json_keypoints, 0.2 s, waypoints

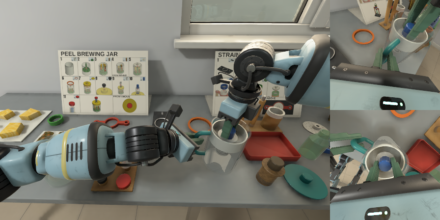R 540 -189 148, 0 0 -100, 69 -72 1, 33. L 545 -100 109, 50 -72 -48, -82 -57 0, 14. Base. Camera 226 0 467, 79 0 -61, 0 -100 0
{"right": {"points": [539.3, -188.1, 268.4, 521.4, -169.5, 148.3, 558.1, -207.5, 148.5]}, "left": {"points": [485.1, -13.8, 167.2, 530.9, -109.9, 109.4, 558.7, -90.6, 109.3]}, "base": [0.0, 0.0, 0.000]}

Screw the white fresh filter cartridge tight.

{"right": {"points": [538.6, -188.9, 267.9, 535.5, -179.7, 147.8, 542.1, -199.4, 148.0]}, "left": {"points": [484.6, -13.7, 167.3, 536.5, -105.6, 109.4, 553.0, -94.1, 109.4]}, "base": [-0.1, 0.0, 0.000]}
